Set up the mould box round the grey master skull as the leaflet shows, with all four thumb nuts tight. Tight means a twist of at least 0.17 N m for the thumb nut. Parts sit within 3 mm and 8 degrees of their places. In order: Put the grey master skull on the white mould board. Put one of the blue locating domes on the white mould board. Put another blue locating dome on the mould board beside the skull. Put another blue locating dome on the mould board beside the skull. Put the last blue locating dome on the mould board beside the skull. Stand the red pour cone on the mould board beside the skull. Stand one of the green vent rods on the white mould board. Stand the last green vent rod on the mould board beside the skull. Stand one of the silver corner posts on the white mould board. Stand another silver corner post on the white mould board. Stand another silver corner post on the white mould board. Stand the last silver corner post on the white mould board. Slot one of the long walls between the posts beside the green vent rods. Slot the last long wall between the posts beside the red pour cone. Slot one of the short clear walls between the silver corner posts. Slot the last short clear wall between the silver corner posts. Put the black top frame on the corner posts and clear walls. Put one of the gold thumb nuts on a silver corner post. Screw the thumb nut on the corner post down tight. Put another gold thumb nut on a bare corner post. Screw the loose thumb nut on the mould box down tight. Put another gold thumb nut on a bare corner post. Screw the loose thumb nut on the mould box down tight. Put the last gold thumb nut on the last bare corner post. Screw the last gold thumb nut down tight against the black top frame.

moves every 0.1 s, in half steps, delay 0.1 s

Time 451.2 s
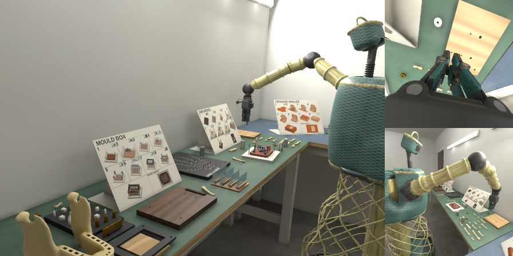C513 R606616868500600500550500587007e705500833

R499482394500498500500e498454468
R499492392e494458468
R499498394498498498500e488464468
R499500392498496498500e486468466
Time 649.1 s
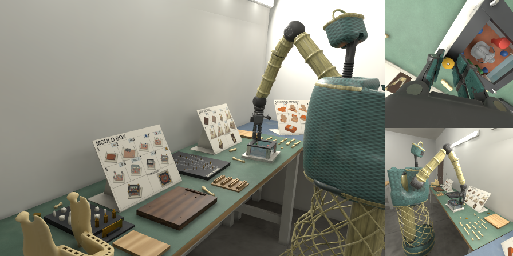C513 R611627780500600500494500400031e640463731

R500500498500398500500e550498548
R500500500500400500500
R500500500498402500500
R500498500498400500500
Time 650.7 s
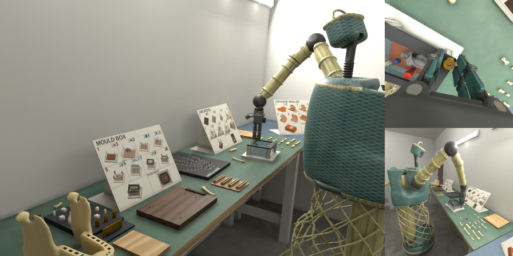C513 R612627780500600500516500599031e686476772

R498500498498400500500
R500500500500400500500e546544538
R500500500500408500500
R500500498500444500500
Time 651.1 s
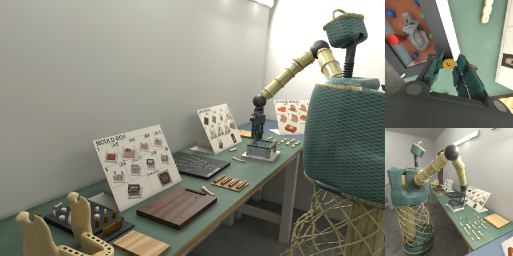C513 R612627780500600500444500583031e697485781

R500498498500480500500
hold
hold
R500500500500502500469
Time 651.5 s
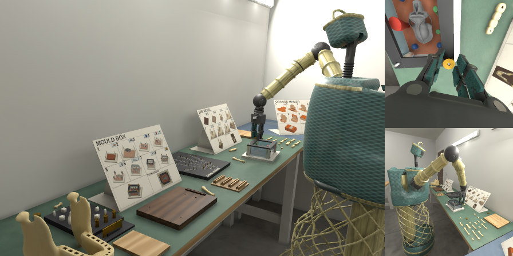C513 R612627780501600500430500572031e699488783

R498500500500510500500
R498500498500544500500e488486490
R500500498500580500500
R500500498502596500500e462460468
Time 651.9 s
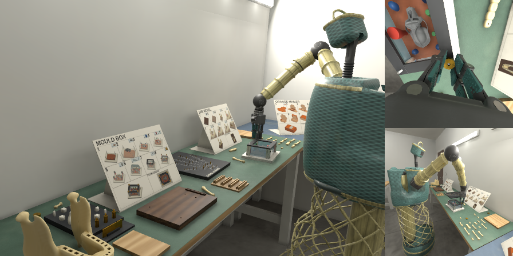C513 R612627780500600500449501586020e698487783

R500500498502602500500
R500500498500604500500
R500500498500602500500e446458452
R500500498502600498500
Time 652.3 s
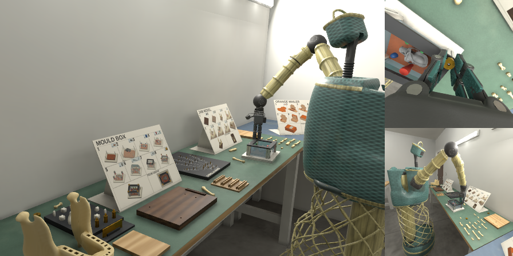C513 R612627780500600500533501594020e686475772

R500500498502600498500e438462448
R500500498500602498500
R500500496500602498500
R500500496502602498500
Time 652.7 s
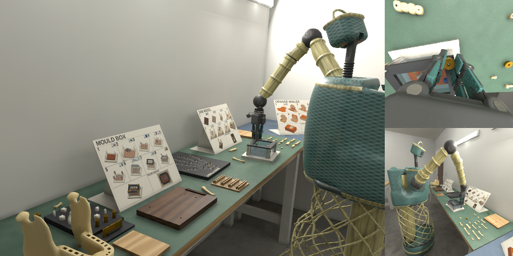C513 R612627780500600499585501553020e677470764

R500500496502602498500e438478444
R498500496500602498500
R500500496500602498500
R500500496500602498500
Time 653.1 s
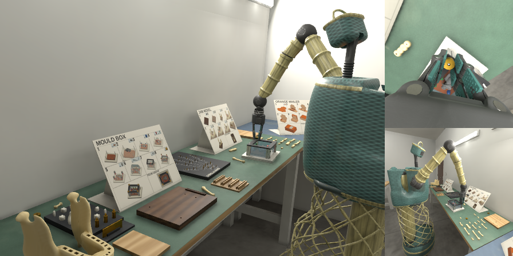C513 R612627780500600500595500468020e661464750

R498500496502600498500
R498502496502602498500e446496450
R498502496500602498500
R498502496500602498500
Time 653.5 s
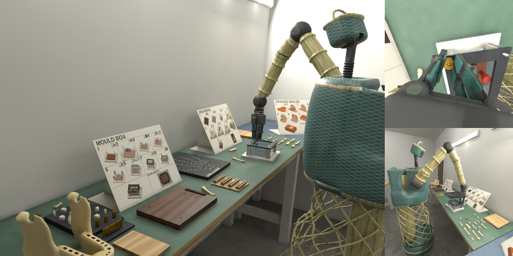C513 R612627780500600500546500411020e650463740

R498502494500596500500
R498502494500560500500
hold
hold
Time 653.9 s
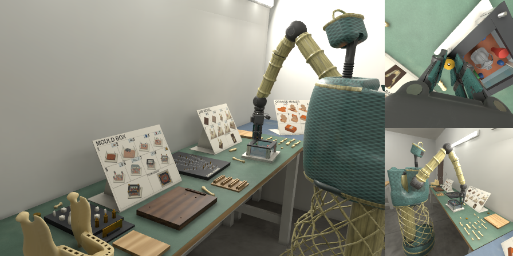C513 R612627780500600501502501400019e643463733

R500500496498542500500
R500500494498578500500e466506470
R498500494500556498500
R498500494500522498500
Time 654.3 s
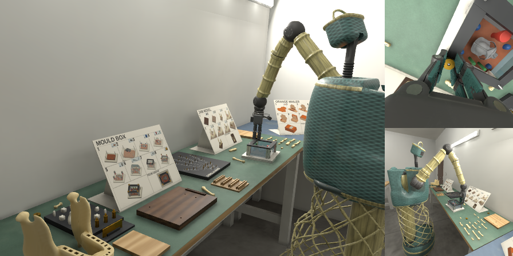C513 R612627780500600500469500405020e640464730

hold
hold
R500500498500500500500
hold
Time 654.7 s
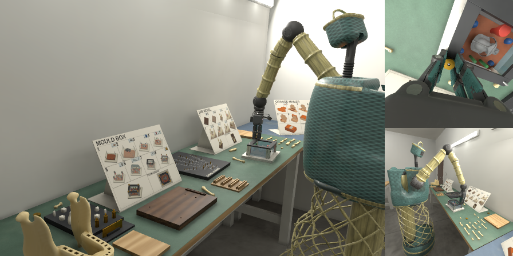C513 R612627780500600500464501407020e637464728

hold
hold
R500500500
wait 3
R500500500500500500524
hold
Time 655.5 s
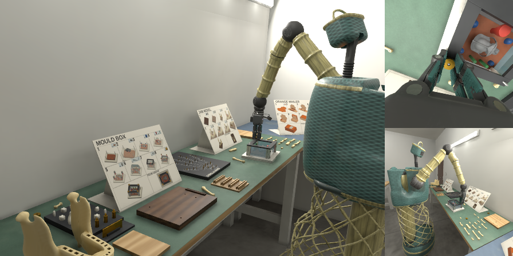C513 R612627780500600500465500407020e638464728

hold
hold
hold
R498488500
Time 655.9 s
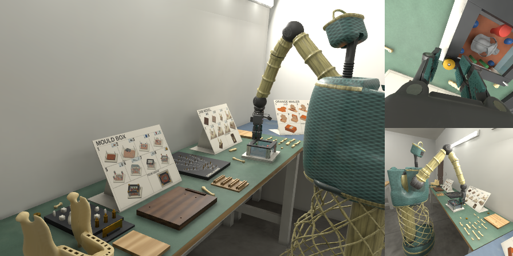C513 R612627780500600500464500407044e638464729

R498470502
R496464510500494500500
R494472520500484500500
R492482538498472500500
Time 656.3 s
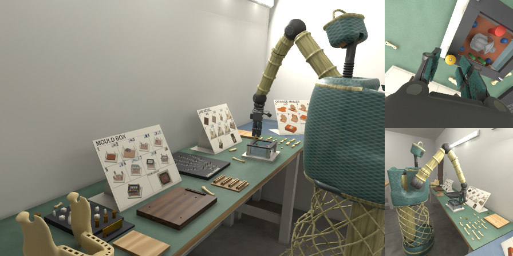C513 R611621782500600500468500405044e639461726

R490488558500458500500
R488492568500448500500
R486494570500442500500e536518566
R486498568500440500500
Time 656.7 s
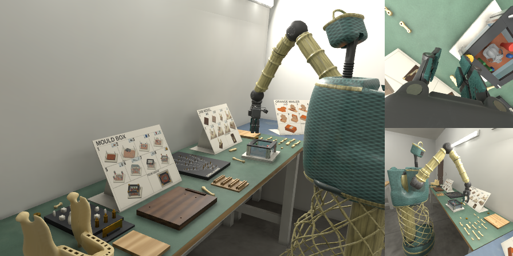C513 R609619794500600500501500400044e644462734

R488500566500440500500
R488500564500440500500
R488498562500440500500
R488498562502440502500
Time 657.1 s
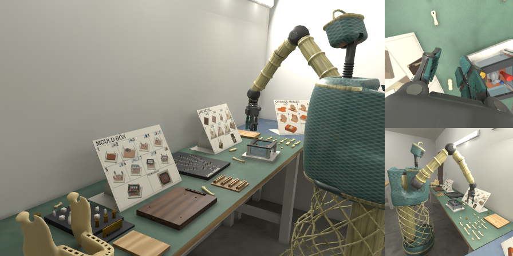C513 R606619809501600499546499411044e652468748

R488500562502440502500e542528562
R490500558500440500500
R488500558500440502500
R486498558500440502500
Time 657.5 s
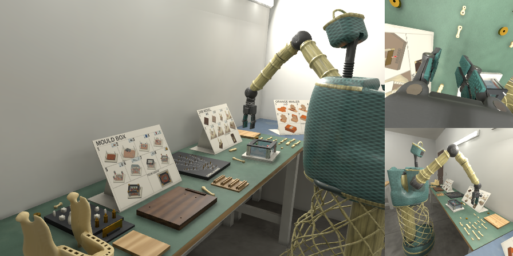C513 R604619823501600500581499441044e661474761

R488496556500442500500
R486494556502440500500
R484492556502440502500e532542546
R482490556500440502500e532544544
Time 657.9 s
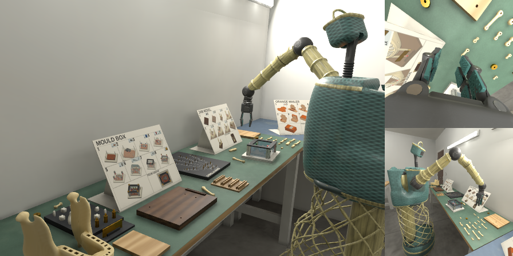C513 R601618837500600500599500489044e670485775

R482486556500440500500e524544540
R480484554500440500500
R476480552500440500500
R474474552502440502500
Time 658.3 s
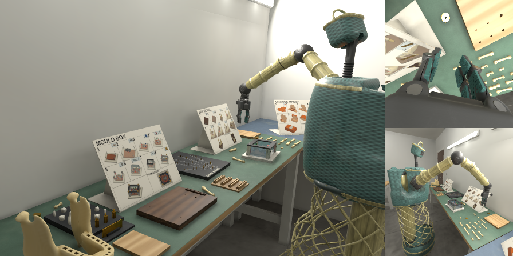C513 R597615848501600499596499529044e673492781

R472468550502440502500
R470464546500442500500
R468464542500446500500
R470464536502452502500
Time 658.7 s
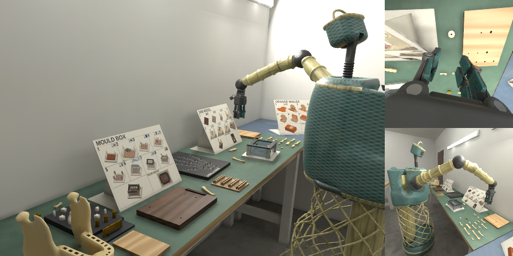C513 R590607860501600499570500571044e672502787

R474466526502460502500
R478468518500468500500e488520506
R478472514500474500500e488518504
R482480512500480500500e490514502
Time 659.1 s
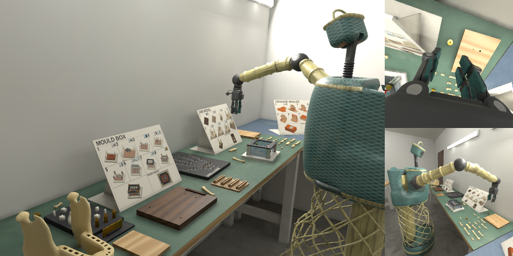C513 R586601865500600500551500586044e670506788

R488484508502486500500
R492488504502492500500
hold
R500498498
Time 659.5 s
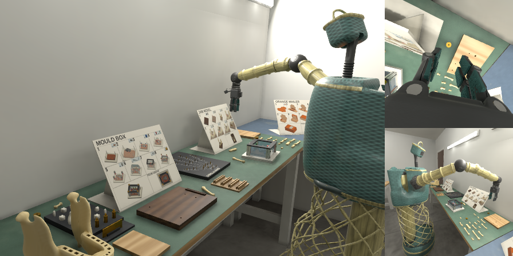C513 R583598867500600500543500590044e668508788

hold
hold
R500502498500500500490
R498518498
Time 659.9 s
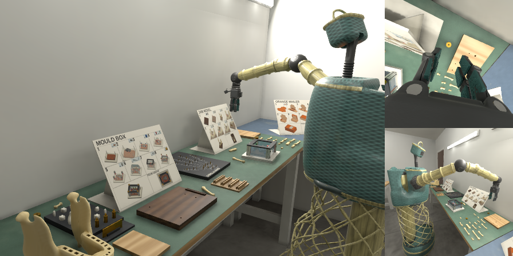C513 R583598867500600500543500590044e668508788

R498538498
R498554500
R498560500
R498562498
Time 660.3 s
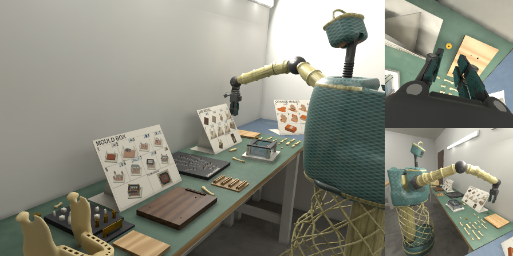C513 R583607867501600500543500590034e667511789

R500562498
R500562498
R500564498
R500564498e498538512
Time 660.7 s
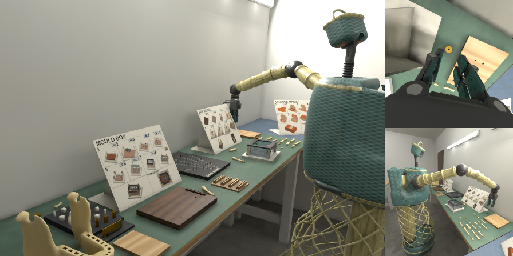C513 R583621866501600500543500590034e664517791

R500564498e498540512
R500562500e492536508
R500558500500500502500
R500552498
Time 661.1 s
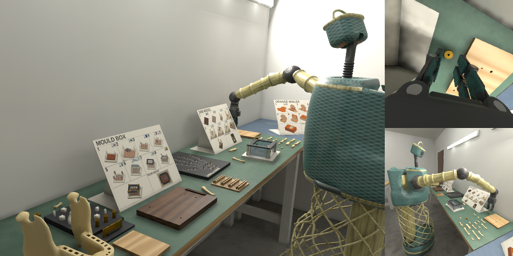C513 R583635867501600500543500590034e663526793

R500546498
R500538498
R500532498
R500524498
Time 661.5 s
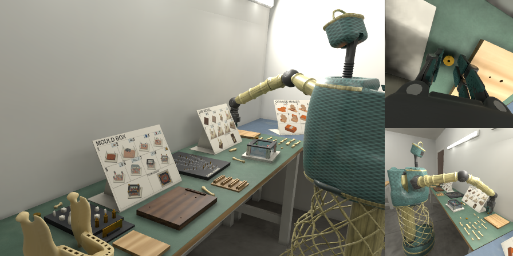C513 R583645867500600500543500590034e661532794

R500516498
R500506500
hold
R500498498
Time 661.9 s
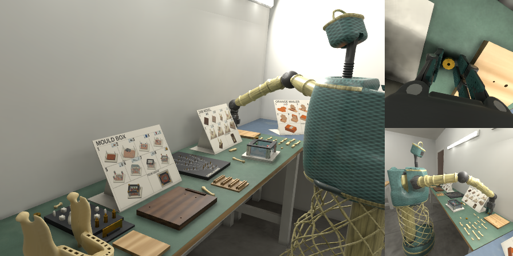C513 R583649867500600500543500590034e660534794

hold
hold
hold
R500498498500500500466
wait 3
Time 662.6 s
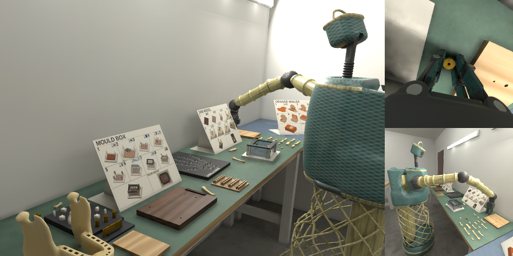C513 R583648866500600500543500590021e660534794

R500490500
R500476500
R498456498
R500440498
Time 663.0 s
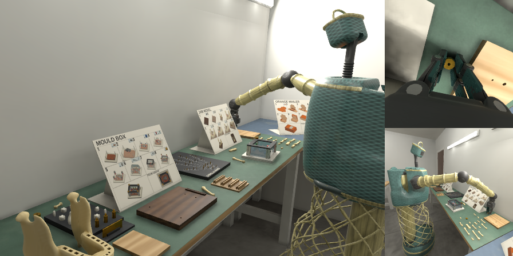C513 R583645867500600500543500590020e661531793

R500424498
R502410498
R508410496500496498500e526452494
R518422496500488498500e536458498
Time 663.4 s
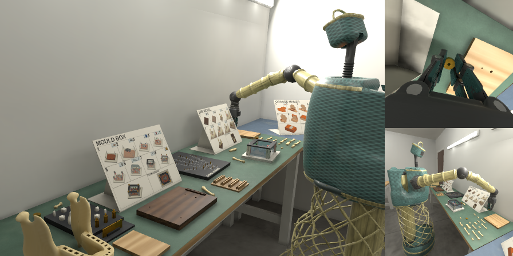C513 R583631866500600500543500590020e663523792

R542446486500476500500e554452502
R570468472498466500500e582446503
R578482446498458500500e596446503
R563490418500452500500e590448497
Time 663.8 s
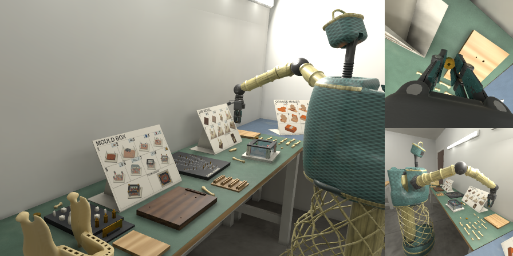C513 R592619863500600500527500596020e676512792

R543496398500448498500
R531498390498444498500
R525498388498442498500
R523500390498442498500e552474492
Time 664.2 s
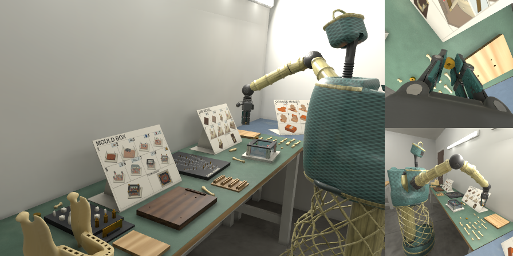C513 R603618843500600501489499599020e694501790

R519500390498442498500e548482494
R517500388498440500500
R517498388498438500500
R517498386498436498500
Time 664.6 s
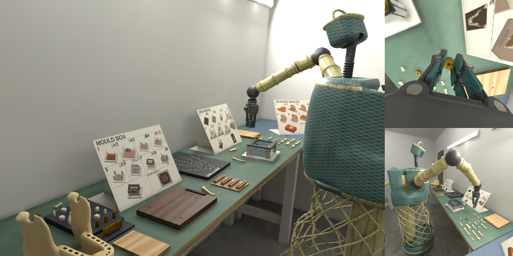C513 R608618819500600501447499585020e704495788

R517500386498438498500e528492496
R517500388498438500500e528496498
R519500390498438500500e522496496
R519500388498438500500e514494496
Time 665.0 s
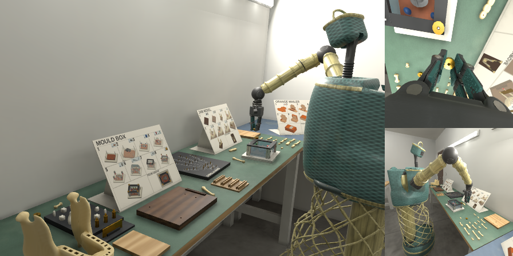C513 R612618794500600501414500551020e711492787

R517500388498440498500e506494496
R517500388498442498500e498494496
R517500394498444500500e494494496
R517500396498448500500e488492496
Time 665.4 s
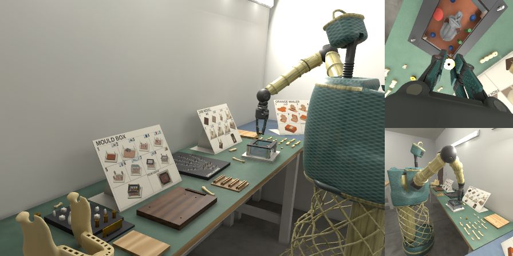C513 R616618767500600501400500502020e712490785

R515500402498454500500e482492494
R513502412498460500500e478492492
R514500420498464500500e476494492
R512500428500468498500e474492494
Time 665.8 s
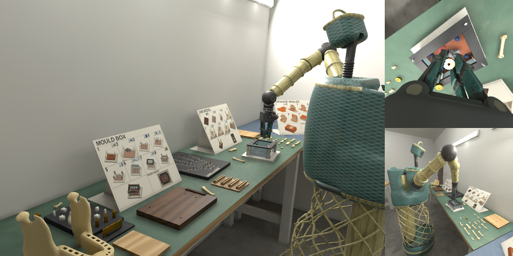C513 R619618749500600500404500472020e708487784

R510502436500474500500e472492494
R508504444498478500500e476494496
R508502452498482500500e478494496
R508504462498486500500e478498494
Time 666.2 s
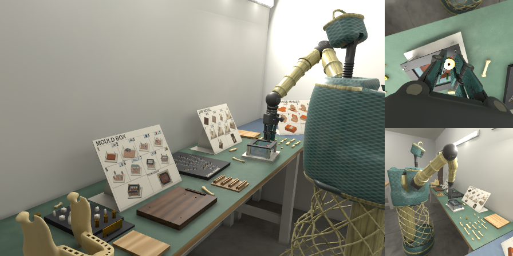C513 R622618734500600500413500450020e701485782

R504504470498490500500e482498496
R504506478500492500500e484500498
R502506486
hold
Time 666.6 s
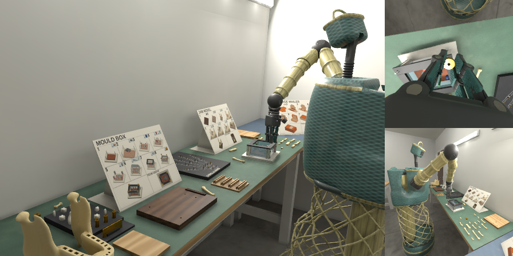C513 R623619728500600500417500444020e697484781

hold
hold
hold
hold
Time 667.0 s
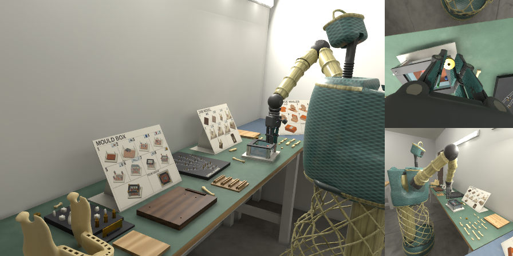C513 R623620727500600500417500444020e697485781

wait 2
R498500502
R496504504
R496506506
R496506508
R494506508
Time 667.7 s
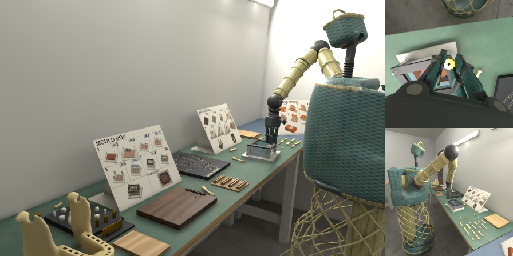C513 R622620728500600500417500444020e697485781

R494506506
R494504506500498500500
R496506504
R498508502
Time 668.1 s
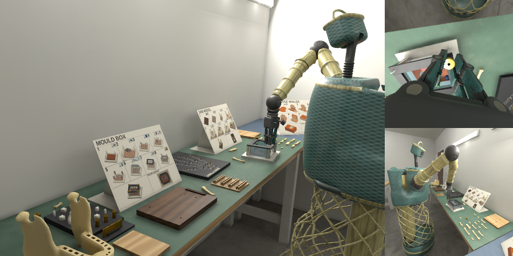C513 R621622730500600500417500444020e696486782

R500510500
R500512498
R500512498
R500510500
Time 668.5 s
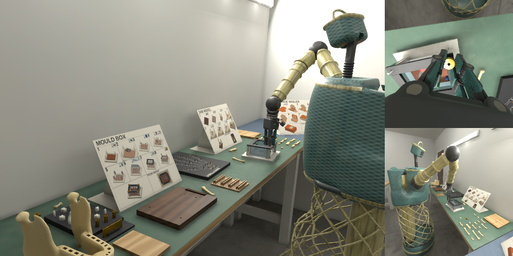C513 R621624730500600500417500444020e694487782

R500512500
R500510500
R500506498
R500500498
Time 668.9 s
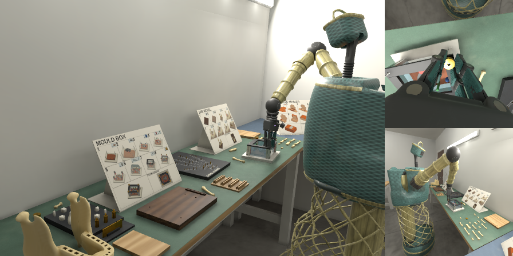C513 R621626731500600500417500444020e693488783

hold
hold
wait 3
R500500498500542500500
R500502498500586500500e488484488
